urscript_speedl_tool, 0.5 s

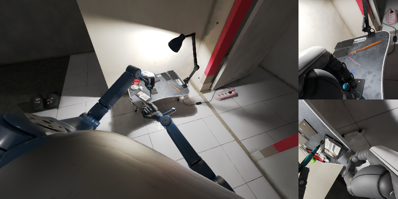R -44 751 625, -62 -38 69, -25 93 28, 0, tips 46 111 135, 41 156 173, 7 57 91, -14 54 83, -31 53 78. L 7 732 755, 9 100 1, -59 7 -81, 2, tips 21 -56 176, 34 -79 177, 9 -80 177, -14 -61 79, -32 -60 72. Camera 1115, 0 76 65, 100 0 0

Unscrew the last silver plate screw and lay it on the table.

speedl(in_tool([0.000, 0.000, 0.000, 0.00, 0.00, 0.00]), a=5) # right
rq_move(255) # right
set_thumb([0.000, 0.000, 0.000]) # right
set_index([0.000, 0.000, 0.000]) # right
set_middle([0.000, 0.000, 0.000]) # right
set_ring([0.000, 0.000, 0.000]) # right
set_little([0.000, 0.000, 0.000]) # right
speedl(in_tool([0.002, 0.004, -0.002, 0.05, -0.06, -1.02]), a=5) # left
rq_move(255) # left
set_thumb([0.000, 0.000, 0.000]) # left
set_index([0.000, 0.000, 0.000]) # left
set_middle([0.000, 0.000, 0.000]) # left
set_ring([0.000, 0.000, 0.000]) # left
set_little([0.000, 0.000, 0.000]) # left
